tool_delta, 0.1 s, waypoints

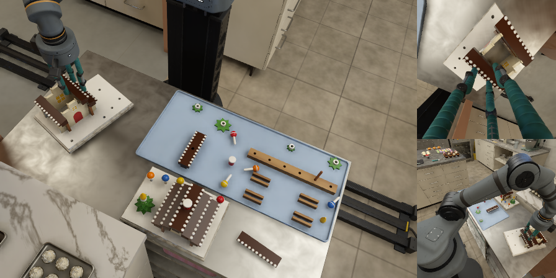R -349 880 713, 1 100 0, -67 1 -74, 44. Base. Camera 1008, 7 85 52, 100 -8 0

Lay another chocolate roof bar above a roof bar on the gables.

R500504503500500500495 B500500500
